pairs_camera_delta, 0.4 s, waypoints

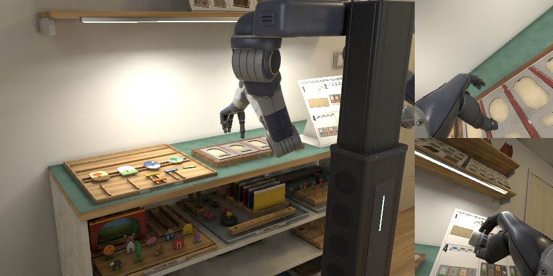R 574 -136 1580, -59 24 77, 0 -96 29, 31, tips 16 21 124, 24 67 125, 6 67 125, -10 42 58, -21 41 53. L 108 -23 1566, 1 96 28, 53 23 -82, 86, tips 15 4 124, 24 -97 126, 7 -97 125, -10 -40 66, -21 -39 59. Base. Camera 1337, -1 -96 -28

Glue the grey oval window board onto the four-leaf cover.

R: position x=-12 y=-3 z=-5 rotation rx=+6.8 ry=-0.6 rz=-11.7 grip=-15 thumb thumb_x=+0 thumb_y=+8 thumb_z=-2 index index_x=-1 index_y=-4 index_z=+0 middle middle_x=+0 middle_y=-4 middle_z=-1 ring ring_x=+0 ring_y=+0 ring_z=+0 little little_x=+0 little_y=+0 little_z=+0 | L: position x=-41 y=+3 z=-20 rotation rx=+0.0 ry=+0.0 rz=+0.1 grip=+1 thumb thumb_x=+0 thumb_y=+1 thumb_z=+0 index index_x=+0 index_y=+0 index_z=+0 middle middle_x=+0 middle_y=+0 middle_z=+0 ring ring_x=+0 ring_y=+0 ring_z=+0 little little_x=+0 little_y=+0 little_z=+0 | base forward=+0 left=+0 turn_left=+0.0
